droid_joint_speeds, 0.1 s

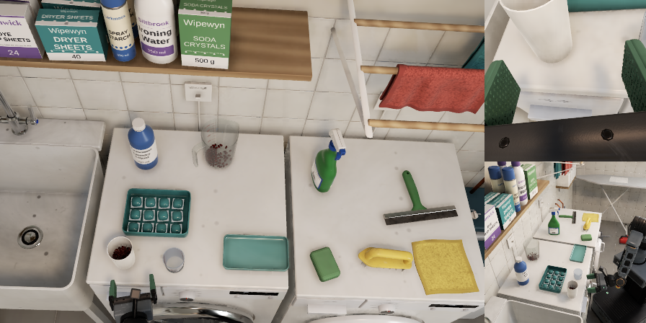R joints -24 34 124 66 -63 159, 542 46 86, 79 -54 -29, -56 -83 0, 94. Torso joints 487. Camera 111 153 1424, 33 -39 -86, -69 -72 6

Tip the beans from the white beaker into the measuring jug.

[0.09, 0.12, -0.25, -0.11, 0.08, -0.10, 0.00, 0.000]
